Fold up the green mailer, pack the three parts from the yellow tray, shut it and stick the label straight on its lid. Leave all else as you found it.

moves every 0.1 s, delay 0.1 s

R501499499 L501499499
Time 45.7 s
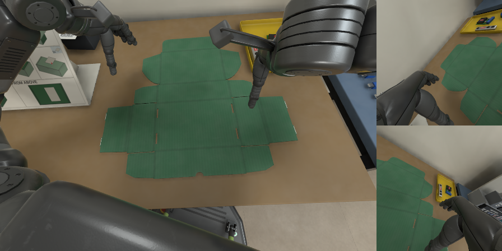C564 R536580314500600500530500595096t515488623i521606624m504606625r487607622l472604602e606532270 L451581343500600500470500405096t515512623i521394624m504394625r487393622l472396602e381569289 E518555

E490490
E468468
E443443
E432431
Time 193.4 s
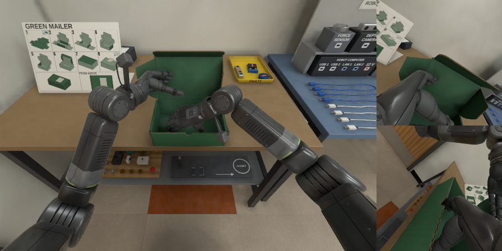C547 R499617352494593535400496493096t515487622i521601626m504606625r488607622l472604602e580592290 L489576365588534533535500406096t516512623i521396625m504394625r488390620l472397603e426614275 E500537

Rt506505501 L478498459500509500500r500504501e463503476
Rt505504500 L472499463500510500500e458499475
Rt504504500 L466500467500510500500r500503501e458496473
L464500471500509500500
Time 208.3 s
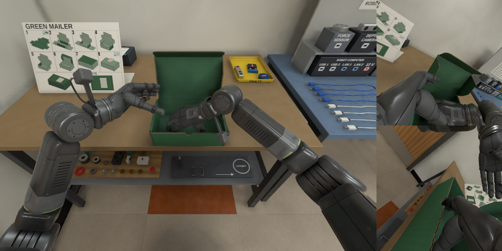C547 R499617352494593535400496494096t514487622i521602625m504606625r488607622l472604602e580592290 L477576345592534520521500402096t515512623i521396625m504394625r487392621l472397603e410615265 E500537

Ri503490502 L483500488
Ri503490502 L495500496500502500500
hold
hold
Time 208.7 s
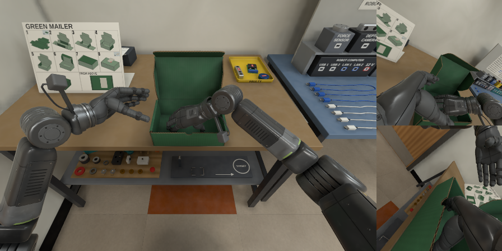C547 R499617352494593535400496494096t514487622i521602625m504606625r488607622l472604602e580592290 L470576340593534516517500401096t515512623i521396625m504394625r487393621l472397603e402614258 E500537

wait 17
Ri502490502
hold
hold
hold
hold
hold
hold
hold
hold
hold
hold
hold
R503512498 B501501500
R504512495i503490502 B503502500
R505512493 B506503500
R506512491 B508504500
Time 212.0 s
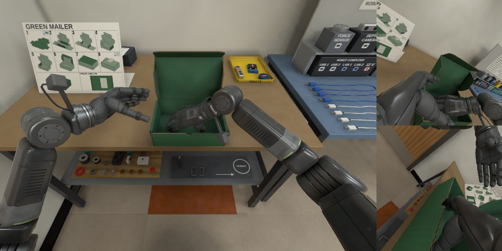C547 R499618352494593535400496494096t514487622i520602625m504606625r488607622l472604602e581593290 L470576340593534516516500401096t515512623i521396625m504394625r487393621l472397603e402614258 E500537

R508512489i503489503 B510505500
R508512487i503489503 B511506500
R509513486 B513506500
R509513485i503490502 B513506501
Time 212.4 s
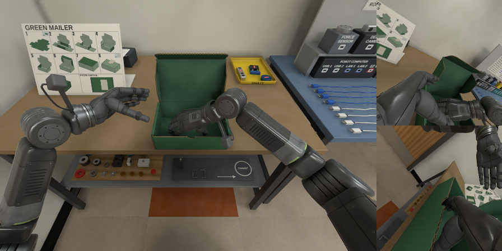C547 R501617348494593535400496494096t514487622i521601625m504606625r488607622l472604602e584594288 L470576340593534516516500401096t515512623i521396625m504394625r487393621l472397603e401614258 E500537

R510513485 B514507501
R510513484 B514507500
R509513485 B513507500
R509513486 B512506500
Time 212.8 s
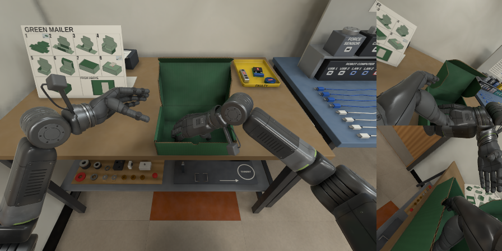C547 R504617342494593535400496494096t514487622i521601625m504606625r488607622l472604602e589595285 L470576340593534516516500401096t515512623i521396625m504394625r487393621l472397603e402614258 E500537

R508513487 B511506500
R507513489 B510505500
R506513491 B508504500
R505513493e507502495 B505503500
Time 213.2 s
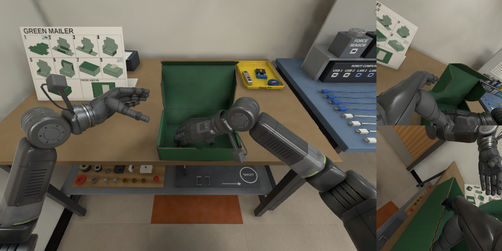C547 R507617337494593535400496494096t514487622i521601625m504606625r488607622l472604602e593596282 L470576340593534515516500401096t515512623i521396625m504394625r487393621l472397603e401614259 E500537

B503502500
R503513497
hold
hold
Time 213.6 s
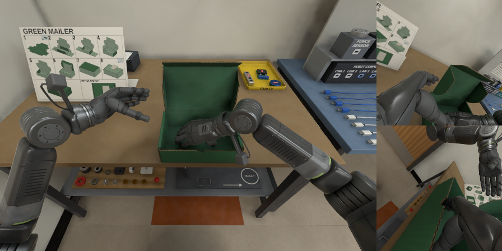C547 R508617335494593535400496494096t514487621i521601625m504606625r488607622l472604602e595595281 L470576340593534515516500401096t515512623i521396625m504394625r487393621l472397603e402614258 E500537

R500500500500500500500
hold
Ri502491502
hold
R502502499i499493501
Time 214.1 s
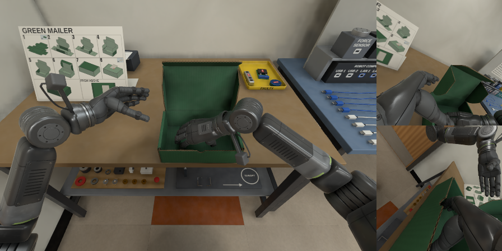C547 R508616335494593535400496494096t517489622i523598626m504606625r488607622l472604602e595595281 L470576340593534515516500401096t515512623i521396625m504394625r487393621l472397603e402614258 E500537

Ri499494501
Rt501502500
Ri499495501
Rt499513504m500495501r500496500l500498501 L499500498500501503500t500492501i500504500m500504500r500505500l500503502
Rt498517503i499493500m500489501r500491500l500494504 L495500495500504512500t500491501i500505501m500505500r500510500l500504502
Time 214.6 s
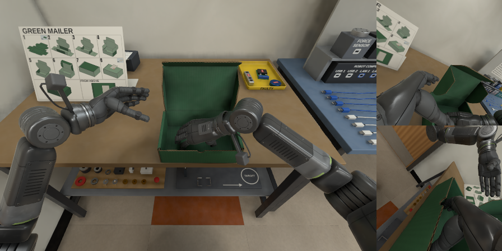C547 R508617335494593535400496493096t517490622i522596627m504606625r488607622l472604602e595595281 L470576340593534515516500401096t515512623i521396625m504394625r487393621l472397603e401614258 E500537

R501495498t498519502i500493499m500487500r500489500l500492504 L491499493501506520500t499492501i500504500m500505500r500506500l500504502
R501476495t500513501m500489500r500489500 L488499492501507524500i500499499m500505500r500506500l500503502
R501454491t501508500i500494499m500489500r500489500l501495502 L489500490501508525500m500505500
R501442489500501501500t500508499i500491499m500488500r500489500l501492503 L489499489501508525500m500504500
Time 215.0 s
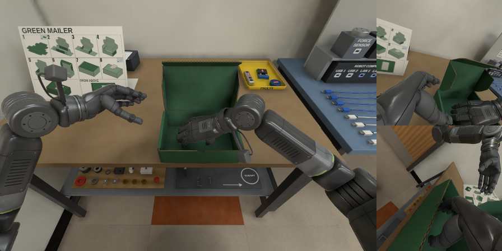C547 R508611334494593535400496494067t515508625i521588626m504592625r488593622l472596606e595593281 L466577337581558509507505400085t515503624i521405627m504401625r488402621l473403606e395606261 E500537

R502448488499506501500i500490500m500488500r500489500l501488503 L490500489501508525500t500495500i500494498m500501500
R506464490497516502500t500507500i500496500m500497500l500489502 L490500490501508525500t501500500i500492498m500501500l500498499
R509480491495524504500t500498500m500499500r500498500 L490501491501508525500t500501500i500496498l500499500
R510491493494529505500t500501500i500498499m500499499r500497500l500497500 L491501491501507525500
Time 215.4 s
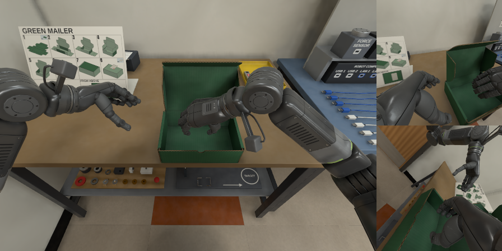C547 R509593330497594534401494508049t515516624i521579626m504581625r488581622l473583609e596585286 L461578333557582502494507400083t515501624i520401626m504403625r488403621l472402606e389594267 E500537

R510495493493530505500t501514498i499490499m500494499r500497500l500498500 L491501490501508525500t500501500i500502499l500501501
R510496493493530505500t500502500i500498500m500497500l500498500 L491501489501508525500t500497500i501500500m500501500
R510496493494530505500 L490502489501508525500t501500500m500500501
R510496493494530505500 L491502490502508525500t500501500i500503500m500500501
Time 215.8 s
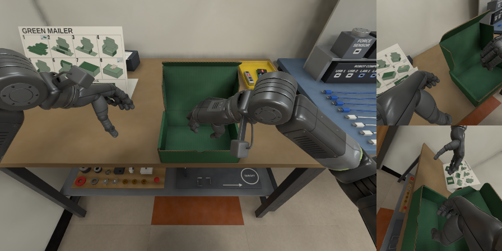C547 R514591327503597525413490549040t515521624i521574625m504578625r488579622l473581609e598585284 L455580329525597499481504402083t515501624i521401625m504404625r488403621l472403606e387584272 E500537

R510496493494531505500i500502500 L493501491501507522500t500501500i500503500m500500501e500481510
R510496494494531505500 L496500494500504513500m500500499e499486506
R510496494494530505500t500499500 L498499498500501505500m500500499
R510496493494530504500e491496507 L500500499
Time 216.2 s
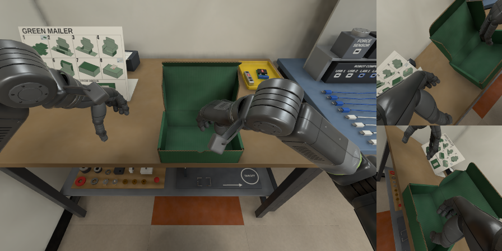C547 R518589324504599515443490581046t515516624i521577625m504578625r488579622l473580609e596586285 L451580326500600500473500404083t515502624i521404625m504404625r488403621l472403606e387577276 E500537

R510496493494530504500e497483509
R511496493494530504500e504472510
R511502494494528504500e508471508
R508518495496523504500e510482501
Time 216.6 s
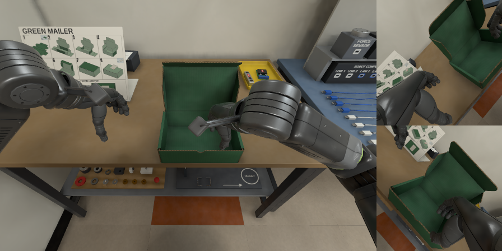C547 R522589321502600505482495598047t515516624i521577625m504578625r488579622l473580609e595580288 L452581326500600500473499404083t515502624i521404625m504404625r488403621l472403606e387577276 E500537

R506532497497516503500e512493495
R503535498e511500493
R502527499499502500500e507504494
R500515499
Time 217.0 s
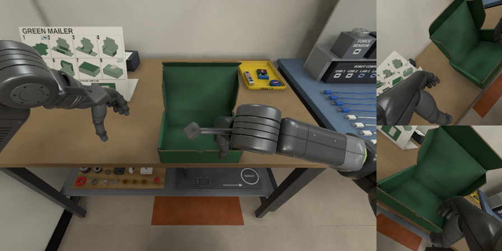C547 R524599320499600502501498600047t515516624i521577625m504578625r488579622l473580609e599576287 L452581326500600500473500404083t515502624i521404625m504404625r488403621l472403606e387577276 E500537

hold
hold
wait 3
R501498499 L501498498
R502498499
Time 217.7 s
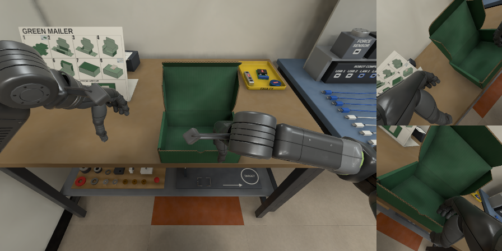C547 R523603320499600501501499600047t515516624i521577625m504578625r488579622l473580609e599577287 L452581326500600500473500404083t515502624i521404625m504404625r488403621l472403606e387577276 E500537

hold
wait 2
Rt500504500i500496500m500496500r500496500l500497500
Rt500505500i500495500m500495500r500495500l500496500
Ri500495500m500495500r500495500l500496500
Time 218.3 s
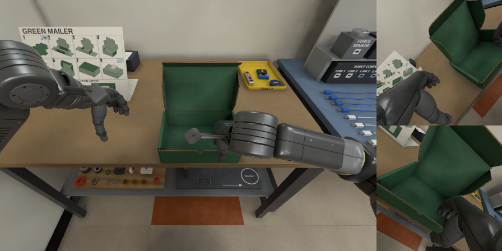C547 R524603320499600501501499600047t515516624i521577625m504578625r488579622l473580609e600577286 L452581326500600500473500404083t515502624i521404625m504404625r488403621l472403606e387577276 E500537

Rt500504500i500495500m500495500r500494500l500496500
Rt500504500i500495500m500495500r500494500l500496500
Rt500504500i500495500m500495500r500494500l500496500
Rt500504500i500495500m500495500r500494500l500495500
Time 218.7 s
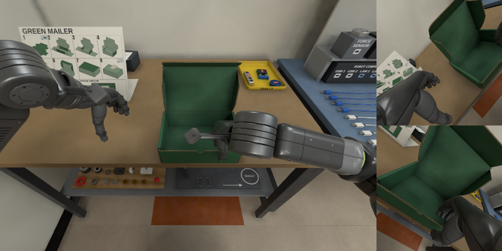C547 R524603320499600501501499600033t515522624i521570625m504571625r488570622l472574609e600577286 L452581326500600500473500404083t515502624i521404625m504404625r488403621l472403606e387577276 E500537

Rt500504500i500495500m500495500r500494500l500495500
Rt500504500i500495500m500495500r500494500l500495500
Rt500504500i500495500m500495500r500494500l500495500
Rt500505500i500495500m500495500r500494500l500495500
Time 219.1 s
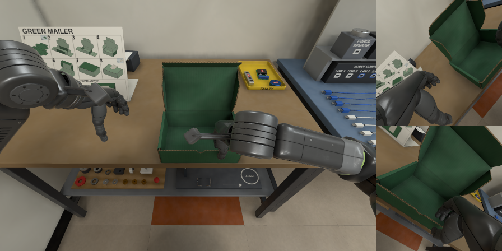C547 R524603320499600501501499600023t515526624i521564625m504564625r488563622l472568609e600577286 L452581326500600500473500404083t515502624i521404625m504404625r488403621l472403606e387577276 E500537

Rt500505500i500495500m500495500r500494500l500494500
Rt500505500i500495500m500495500r500494500l500494500
Rt500505500i500495500m500495500r500494500l500494500
Rt500505500i500494500m500495500r500495499l500494500
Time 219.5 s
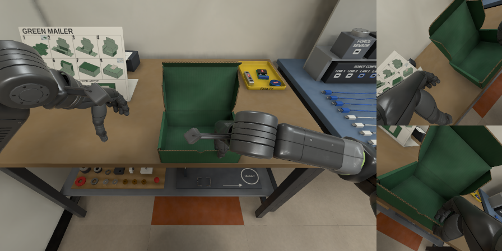C547 R524603320499600501501499600012t515532625i521558626m504558625r488556622l472562609e600577286 L452581326500600500473500404083t515502624i521404625m504404625r488403621l472403606e387577276 E500537

Rt499500500i500494500m500495500l500494500
Rt500502500i500497500m500499500r500497500l501494500
Rt501508497i500497498m500499499l501495500
Rt502518494i499492496m500496498r500499500l501499500
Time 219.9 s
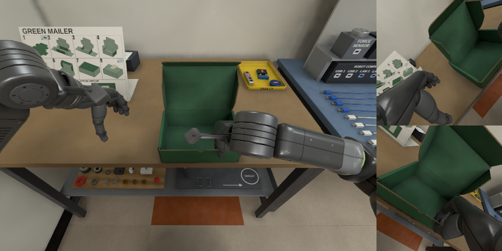C547 R524603320499600501501499600003t515534625i521552626m504553625r488551622l472554610e600577286 L452581326500600500473500404083t515502624i521404625m504404625r488403621l472403606e387577276 E500537

Rt502524491i499489495m500494497r501496498l500496500
Rt502521493r501495497
hold
R500499499t502519492
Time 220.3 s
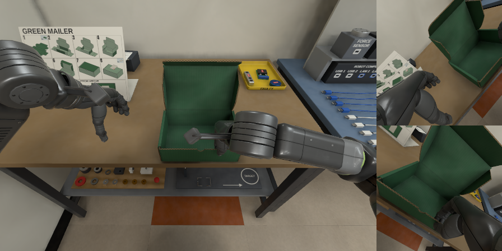C547 R524603320499600501501499600000t515538624i521551625m504552625r488551622l472551610e600577286 L452581326500600500473500404083t515502624i521404625m504404625r488403621l472403606e387577276 E500537

R499498499i499488495r500497499
R498497500
hold
hold
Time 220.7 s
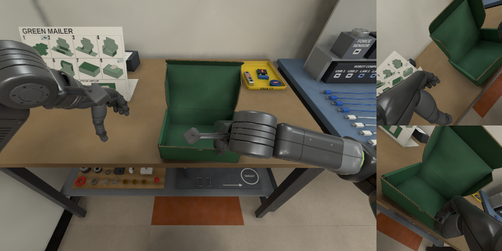C547 R523603320499600501501499600000t516539624i522552625m504552624r487550622l472549610e599577287 L452581326500600500473500404083t515502624i521404625m504404625r488403621l472403606e387577276 E500537

R500499499
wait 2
B502497502
B508491506
B515483512
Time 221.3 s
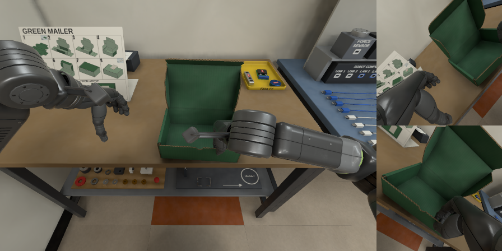C547 R523602320499600501501499600000t516539624i522552625m504551624r487550622l472549610e599577287 L452581326500600500473500404083t515502624i521404625m504404625r488403621l472403606e387577276 E500537

B522476518
B529469524
B535462528
B539457532
